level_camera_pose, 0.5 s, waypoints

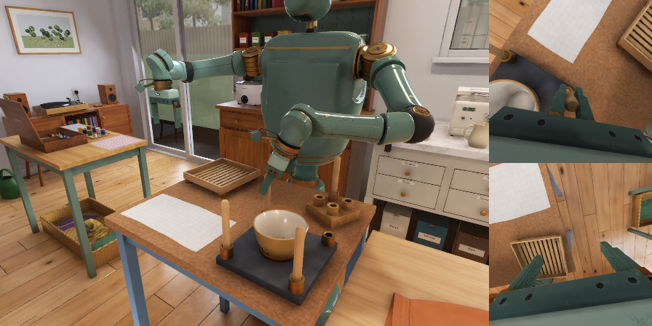R -292 245 1059, 0 100 0, -81 0 59, 110. L 52 356 725, -40 91 11, 28 0 96, 17. Base. Camera 1334, 0 36 93, 100 1 0
R427561515500600500419500559110 L513589431460591511528500596017 B500500500

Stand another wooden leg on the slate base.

L513590431461591511527500596036 B500500499
